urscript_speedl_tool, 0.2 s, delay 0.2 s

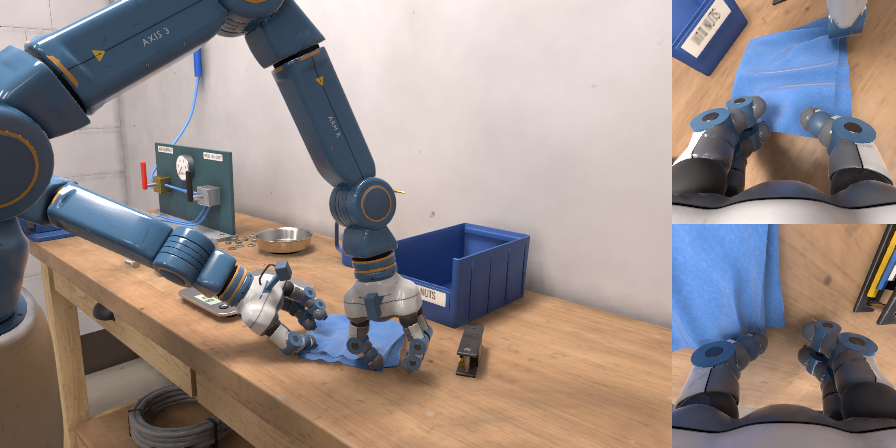R 78 355 719, 20 98 -7, 92 -21 -33, 30, tips 0 -27 116, 15 25 118, -15 26 118. L -47 355 812, 82 57 11, -11 35 -93, 29, tips 0 26 116, 15 -25 118, -15 -25 117. Camera 385, 0 23 97, 100 0 0

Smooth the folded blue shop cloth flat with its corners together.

speedl(in_tool([0.000, 0.012, 0.003, 0.00, 0.00, 0.00]), a=5) # right
rq_move(187) # right
set_thumb([0.000, 0.000, 0.000]) # right
set_index([0.000, 0.000, 0.000]) # right
set_middle([0.000, 0.000, 0.000]) # right
speedl(in_tool([0.000, 0.000, 0.000, 0.00, 0.00, 0.00]), a=5) # left
rq_move(184) # left
set_thumb([0.000, 0.000, 0.000]) # left
set_index([0.000, 0.000, 0.000]) # left
set_middle([0.000, 0.000, 0.000]) # left
